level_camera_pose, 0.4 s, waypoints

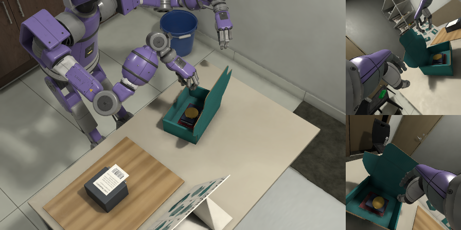R 26 1205 1121, 7 100 -4, 87 -8 -49, 25, tips 15 27 124, 24 67 125, 6 67 125, -10 40 66. L 183 1236 1385, 7 92 -38, -17 38 91, 31, tips 15 -24 125, 24 -70 125, 6 -70 125, -10 -40 66. Base. Camera 2246, -2 78 63, 100 3 0
R506801530507600496587492451025t500500500i500500500m500500500r500500500 L546809596507592462483538591031t500500500i500500500m500500500r500500500 B500500500

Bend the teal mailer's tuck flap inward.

R506797530506600496587493451025i500501500r500500499 L545805596506593463483537591031i500499501r500500501
